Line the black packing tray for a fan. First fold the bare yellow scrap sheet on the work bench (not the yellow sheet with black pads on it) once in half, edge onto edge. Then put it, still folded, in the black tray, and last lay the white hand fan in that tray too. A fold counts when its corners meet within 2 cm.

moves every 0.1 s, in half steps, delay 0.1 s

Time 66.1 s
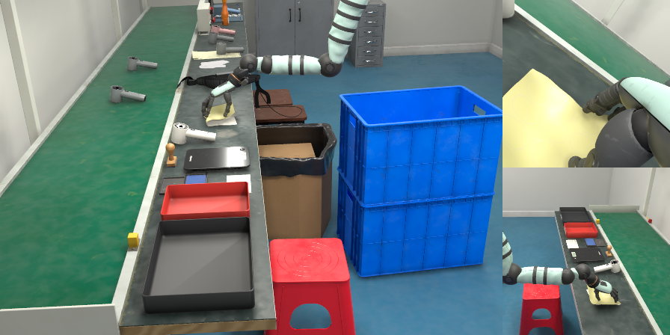C525 R464699804494600493401493492066t514525624i525600626m505610625r484609621l462596605e576653808

R500510500499498487500
Ri500502499
hold
hold
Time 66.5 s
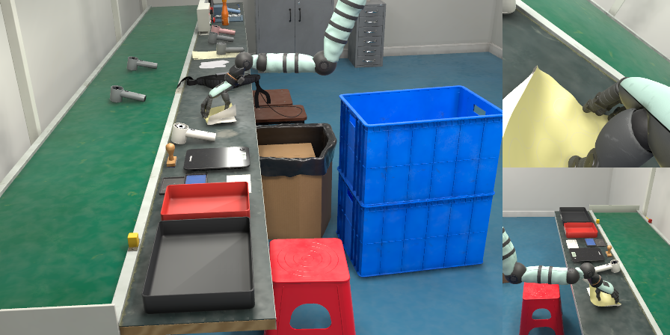C525 R463699804500600492400500492065t515525624i525601626m505610625r484610620l462596605e571651810

hold
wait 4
R504496499
R505484497
R503474497
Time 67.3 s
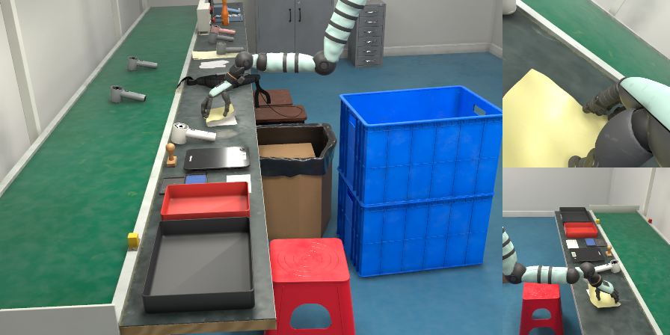C525 R464698804501600492400500492065t515525624i525600626m505610625r484610621l462596605e571651810

R500472498i500503499
R498482500i500503499
R500496500
Ri500503499
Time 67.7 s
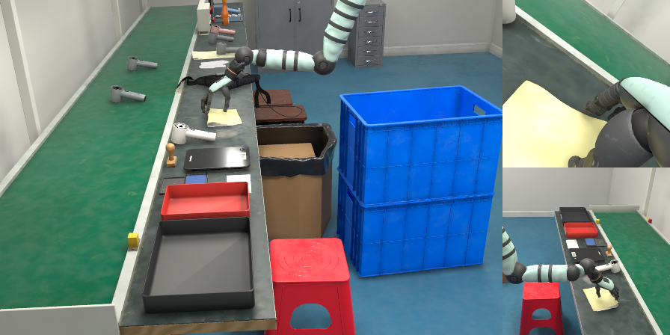C525 R464694804501600492400500492065t515525624i525599627m505610625r484609621l462596605e570651810

hold
hold
R497490485501500502500t500492500i500504499m500494500r500495501l503487504
R495480468501498504500i500500499m500491500r501492501l504484504
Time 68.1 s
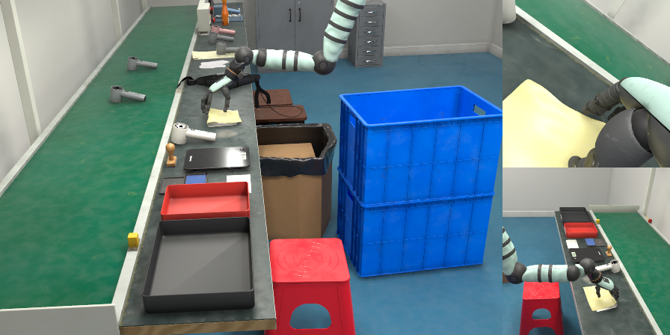C525 R464694803501600493400500492065t515524624i525598627m505610625r484609621l462595606e570651810

R494480457503494505500i500496499m500489500r501490501l503487503
R494482457503494505500i499492499m500490500r501490500l501493501
R496482458503496505500i499491499m500490500r501490500
R497486462503496505500i499491500m500490500r501489500
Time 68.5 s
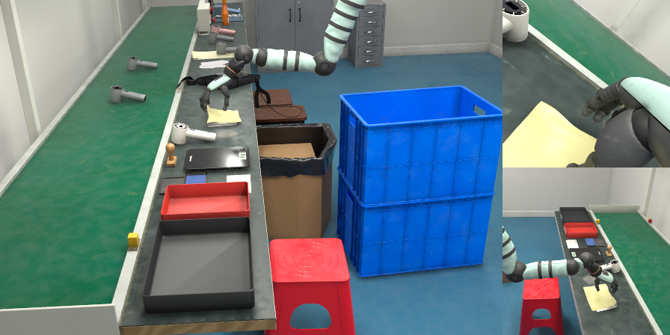C525 R462689794497600494401497488062t515517624i525593625m505596625r485596622l465578610e571651807

R497492477i499490500m500489500r501489500
Ri499490500m500489500r501489500
Ri500495500m500489500r501494500
Ri500495500m500495500r500495500
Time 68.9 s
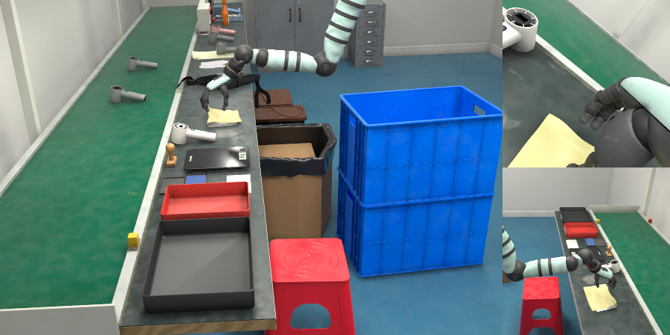C525 R462688790496600495401495487049t515517624i523580625m505582625r486582622l466578610e571651805

Ri500499500m500501500r500496500
Rt501505500i500497500m500500499r501493500l501496500
R508506500500500498500t500501500m500498500r500499500l500500499
R516514500499500496500t500503500i500495500m500494500r500498500l500498500
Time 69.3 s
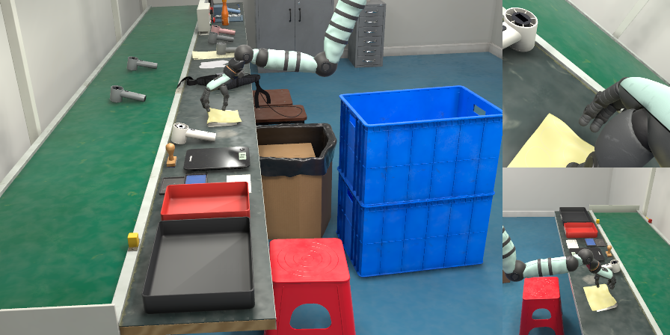C525 R462688791496600495401495487044t515519624i523577625m505579625r487576622l466575610e571651805

R520516501499500494500t500504500i500495500r500495500l501496500
R518514502499500496500i500495500m500495500r500495500
R518514500499500496500t500504500i500496500m500496500r500495500l501496500
R518518500499500496500t500501500i500499500m500500501
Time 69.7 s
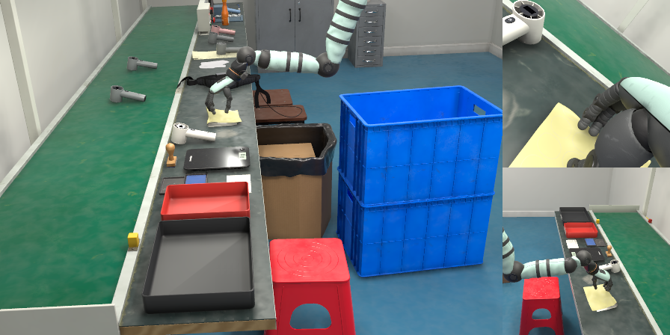C525 R466691791499600495401499487034t515523624i523571625m505573625r487572622l467572610e573652805

R510522500t500505499i500497500m500499500
R502526500t500501500i500499500m500498500
R499528498t500502500i500499500m500498500
R496528499500500498500t500498500i500501500m500498500
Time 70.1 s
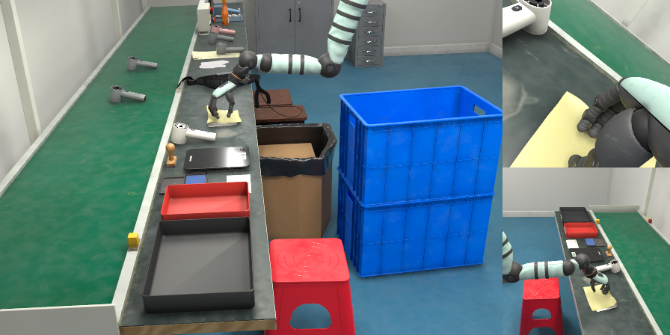C525 R468696791501600494401500487029t515526624i522569625m505571625r487570622l467570610e575653805

R488520499
R478510499
R472506497
R468504497m500504501
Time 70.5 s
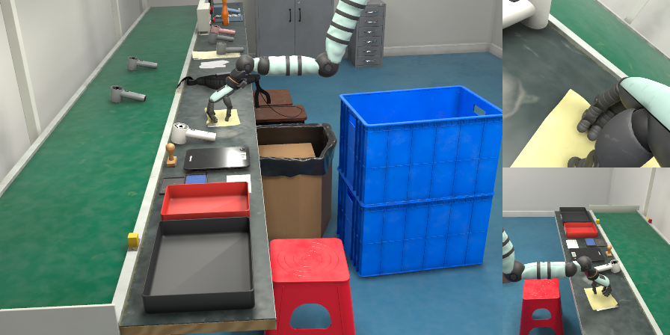C525 R465699790502600495401501487030t515522624i522567625m505566624r487569622l467570610e573652805

R464504496t500504500m500505502r500501500
R464504496t500505500i500503501
R466504496t500506500i500504501m500506502
R468506497m500507503
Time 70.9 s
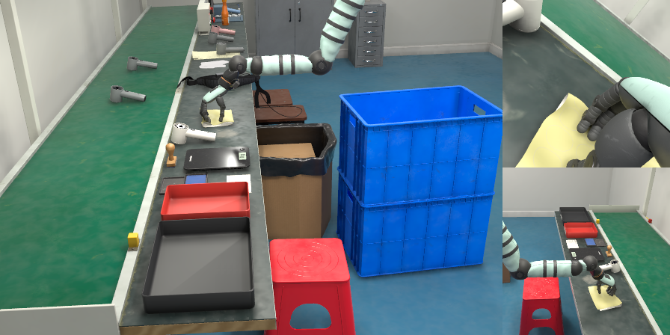C525 R458699790502600495401502487030t515521625i522567625m505566624r487569621l467570610e566649805

R480506497i500504501
R492506498t500507499i500505501m500507503
Rt500506499m500508502
hold
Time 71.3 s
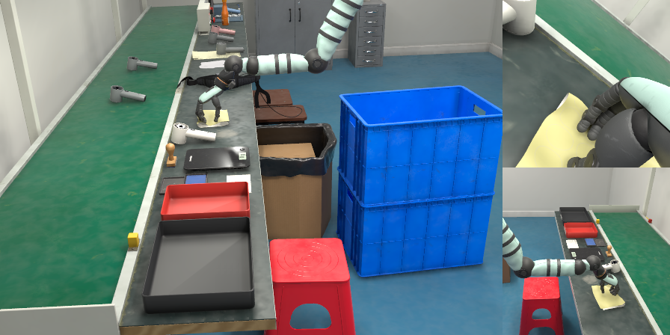C525 R455699789502600495401501487029t515524625i522568625m505567625r487570621l467570610e562648804

Rt500505499m500508502
hold
Rm500508503
R500504500499498504500i500504500
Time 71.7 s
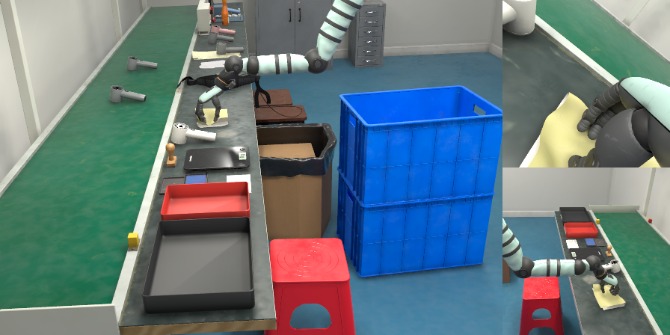C525 R455699789502600495401501487028t515526624i522569625m505568625r487570621l467570610e562648804

R502502500497500512500t500503499m500509503
R504502499498500518500t500501499i500503500
R504500499497500520500i500499500
R502500500496500516500t500499501i500497500m500503501
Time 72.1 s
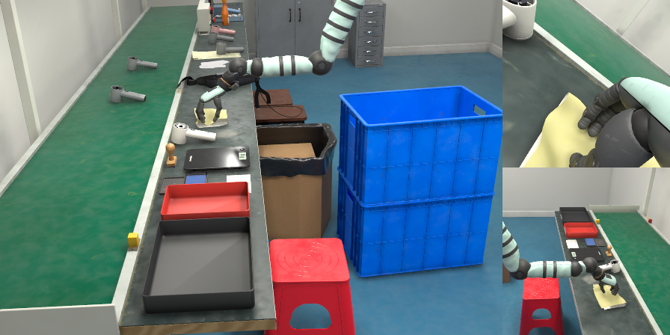C525 R455699789492599494401491487030t515528623i523573626m505574627r487570621l467570610e566650804

R502502500498500510500t500498501i500499500m500499499r500499500l500499500
R500502500t500502500i500498499m500494498r500496500l501496500
Rt500497500i500499500r500500501l500500499
Rr500501500l500501500
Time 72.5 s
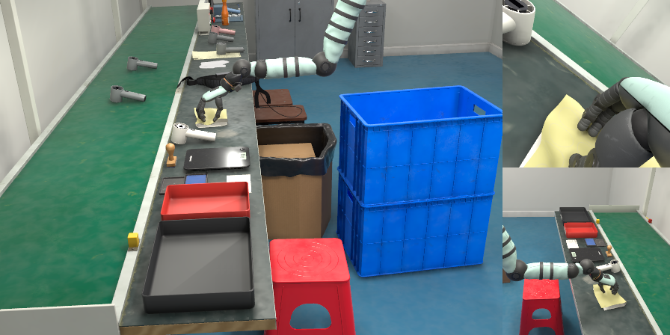C525 R455698789486599492402485487029t515527624i523570625m505572626r487567622l468568610e570651805

Rt500496501r500502500
Ri500504501m500503500r500504500l499505500
Ri500505501m500505502r500505501
Ri501505501m500505502r500505501l499505500
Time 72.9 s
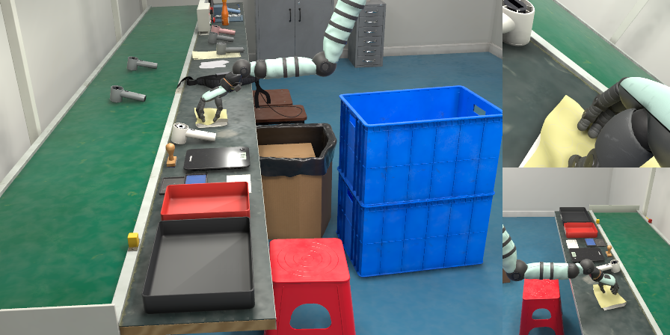C525 R454698789486599492402485487031t515526624i523572626m505572626r487571622l467572609e570651805

Ri501506500m500505501r500505501l499505500
Ri501506500m500505500r500505501l499505500
Ri501506500m500505500r500505501l499505500
Ri501506500m500505500r500505500l499504500
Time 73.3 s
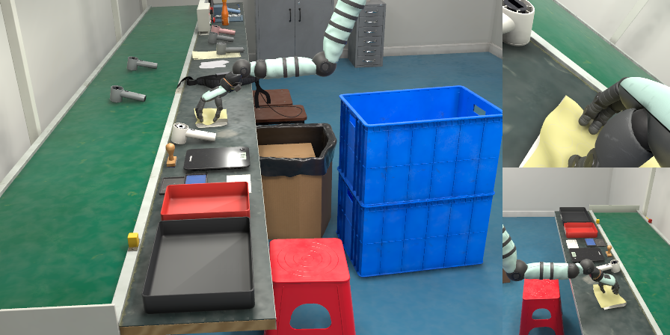C525 R454698789486599492402485487038t515526624i523579626m505578627r487578623l465579609e570651805

Ri501506500m500505500r500506500l499504499
Ri501506500m500505501r500506500l499504499
Ri501506500m500506501r500506500
Ri501506500r499506500l500501500
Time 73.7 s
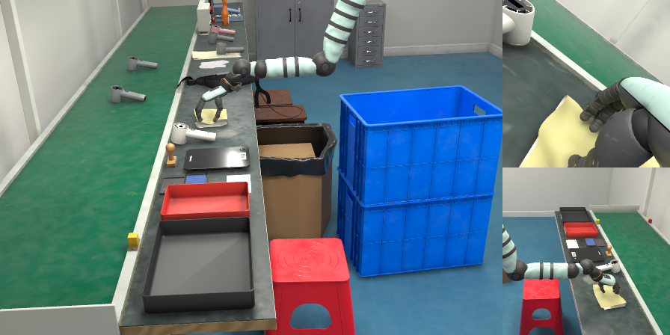C525 R454698789486599492402485487043t515526624i524587627m505581627r486585624l464584609e570651805

Ri501506499r499506500
Ri501506499m500505500r499506500
Rm500504499r500502499l500498501
Ri500503500r500502499
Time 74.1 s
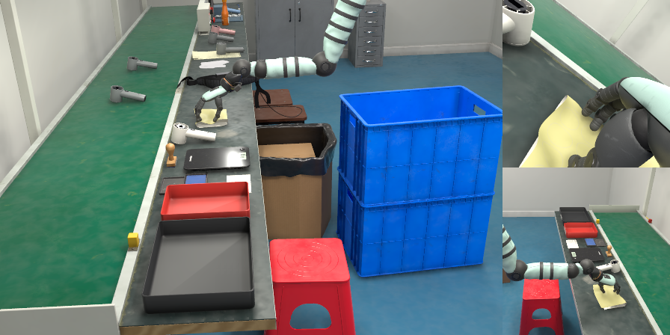C525 R454698789486599492402485487048t515526624i525595626m505584627r485593624l464584609e570651805

Rm500504500r500502499
Rm500505500r500503499l500501500
Rm500505500
Rr500502499
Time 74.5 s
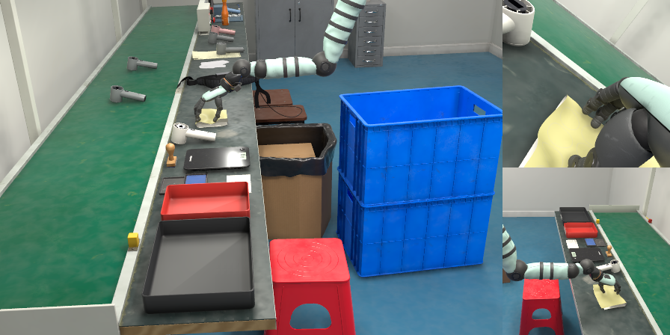C525 R454698789486599492402485487052t515526624i525597626m505588627r485595622l464584609e570651805

Rm500504500l500501500
Rm500504500
Rm500504500l500501500
Rm500504500l500501500
Rm500504500
Rl500501500
Rm500504500l500501500
R500506498499500496500l500502500
R500508500501500488500m500504500
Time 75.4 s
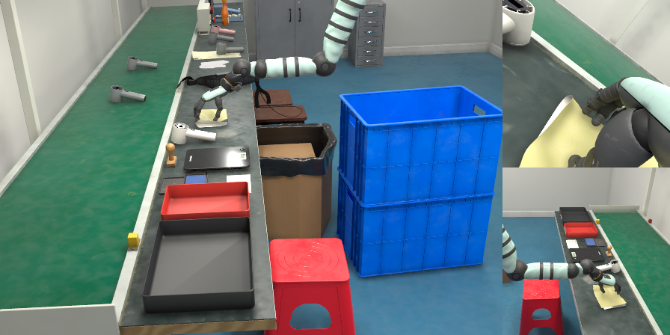C525 R454698789486599492402485487053t515526624i525597626m505591626r485596621l464587609e570651805

R498508500500500482500m500504499l499503499
R499510498501498480500m500504499l499505498
R500510498500498484500m500505500l499504499
R502508499l500501500
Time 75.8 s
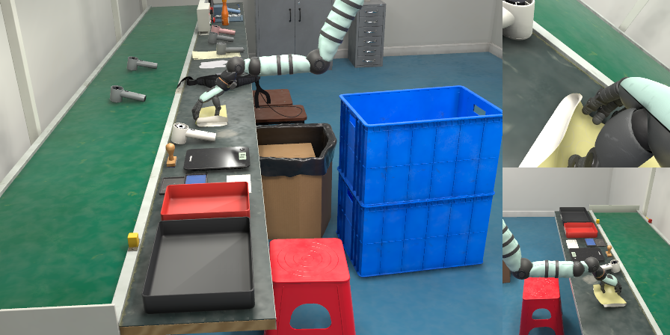C525 R454699789498600492401497487055t515526624i525597626m505594625r485596621l463591608e564649805

Rm500502500
R504508499l500502499
hold
hold
R506504499501500506500l500502499
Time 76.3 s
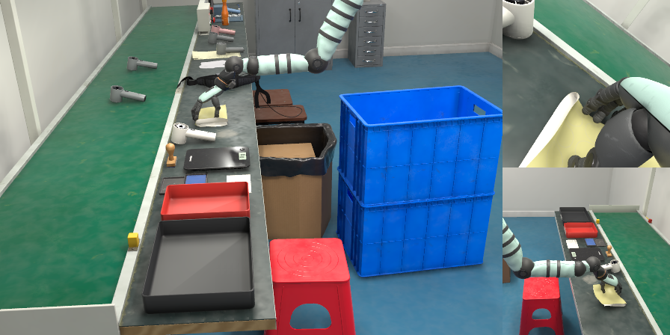C525 R454699789500600492401499487056t515525624i525597626m505596625r485597621l463592608e562648805

R510502500498500518500
R513502499498502526500
R512500501499502531500l500502499
R510500500497500528500
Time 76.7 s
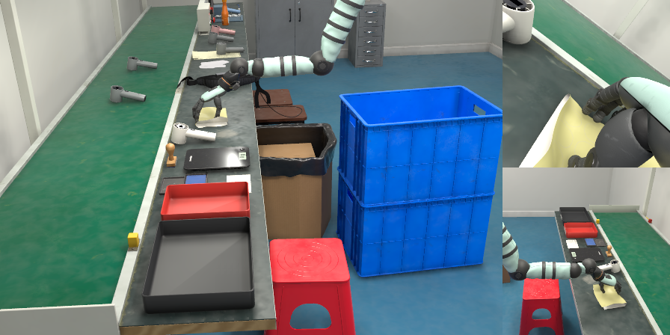C525 R454698789488599491402487487057t515525624i525597626m505597625r485597621l463590609e569651805

R508500500497500522500l500502499
R504502499499502512500l500502499
hold
Rl500502499
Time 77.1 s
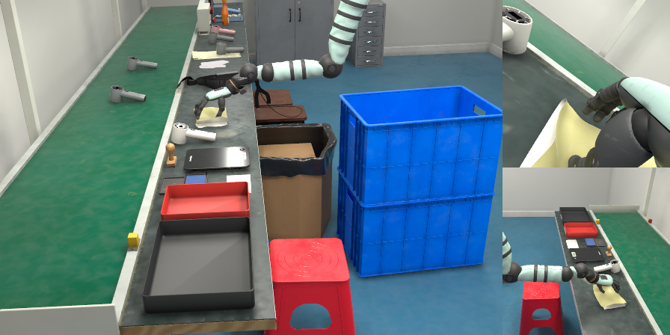C525 R455698789472596490405471488056t515525624i525597626m505597625r485596621l463588609e577653805

R502504500
Rl500502499
hold
R500506498500498492500l500502499
R497506497502498484500
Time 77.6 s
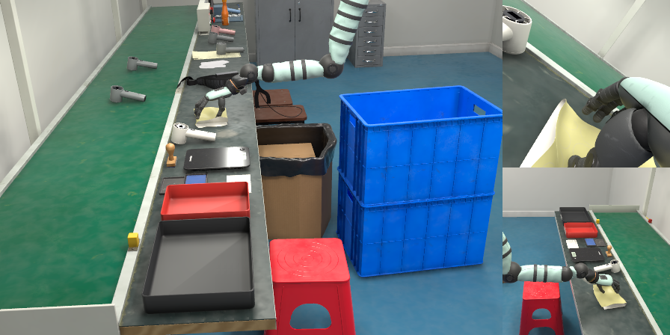C525 R455698789473596491405472488056t515526624i525597626m505597625r485596621l464586610e577653805

R494506499503500478500l500502500
R496508499502500476500
R496508499501498478500l499503499
R498508500502498484500l499505499
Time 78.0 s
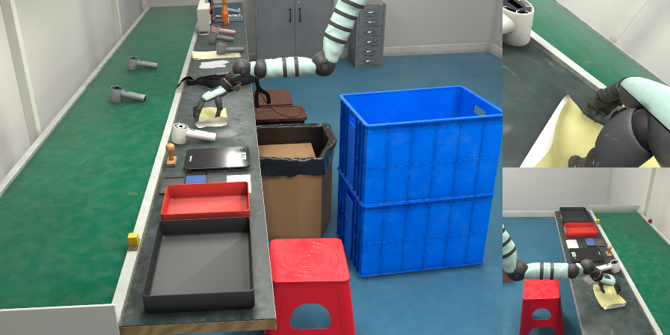C525 R454698789489599492402488487057t515525624i525597626m505597625r485596621l464587610e570651805

hold
Rl499504498
Rl499502499
hold
Ri500498501m500506500r500502500
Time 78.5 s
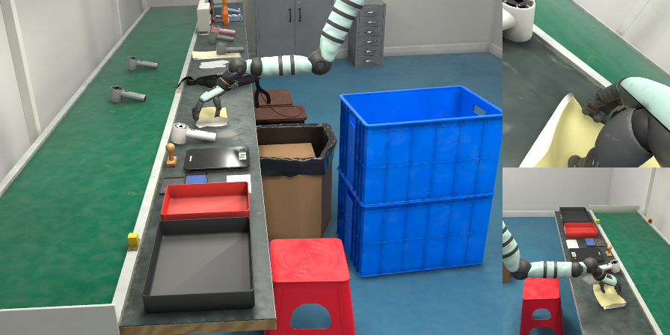C525 R454699789494599492401493487057t515525624i525597626m505597625r485596621l463589609e566649805

Rl500502499
Ri500499500r500502500
Ri500502500m500503500r500502500
Ri500502500l500502499
Rr500502500
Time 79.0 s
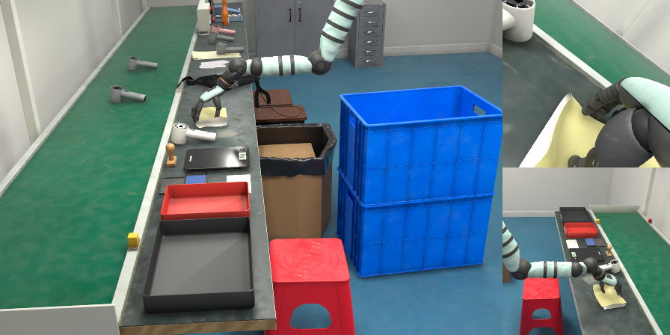C525 R454699789494600492401493487060t515525624i525597626m505604625r485599621l463587610e566649805

Ri500503499l500502499
Rl500502499
Rr500501500
Ri500500501l500502500
Rr500501500
